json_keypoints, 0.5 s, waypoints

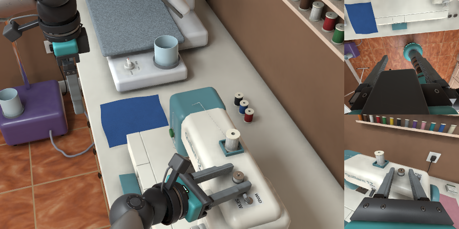R 612 -43 304, 92 28 -28, 29 -96 0, 40. L 358 181 396, 0 0 -100, 0 -100 0, 80. Camera 362 -471 935, 21 69 -69, 96 -29 -1
{"right": {"points": [502.2, -76.7, 337.7, 603.7, -14.4, 304.3, 621.2, -71.8, 304.2]}, "left": {"points": [358.2, 180.5, 516.0, 358.4, 130.6, 395.9, 358.2, 230.6, 396.0]}}

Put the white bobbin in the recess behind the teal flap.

{"right": {"points": [511.3, -74.3, 335.4, 612.8, -12.0, 302.2, 630.3, -69.3, 302.1]}, "left": {"points": [358.2, 180.5, 516.1, 358.3, 130.5, 396.1, 358.2, 230.5, 396.1]}}
